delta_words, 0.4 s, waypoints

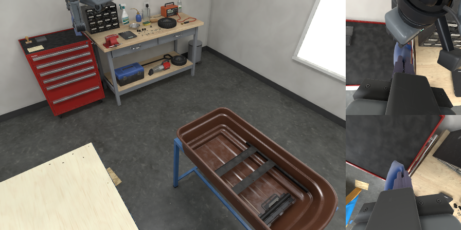R -1113 849 2583, -8 100 2, 23 0 97, 4. L -1072 798 2510, -30 75 59, 89 0 45, 7. Base. Camera 2049, 0 68 74, 100 0 0

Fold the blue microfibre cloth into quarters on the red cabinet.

R right 0 tipaway 0 close 2 L left 1 near 1 close 1 B500500500
